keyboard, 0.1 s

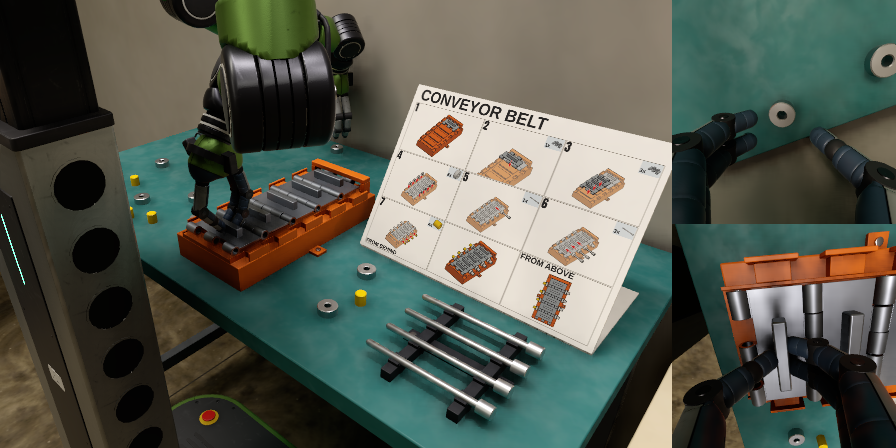R -183 457 810, 5 100 5, 66 -6 75, 6, tips 0 -13 144, 12 10 146, -12 10 146. L 0 478 1311, 2 100 -5, -31 6 95, 47, tips 0 32 146, 12 -32 147, -12 -32 146. Base. Camera 1379, 0 50 87, 100 0 0

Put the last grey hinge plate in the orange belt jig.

R> x6 thumb 0 -8 3 index 0 7 3 middle 0 7 3 L> f8 s1
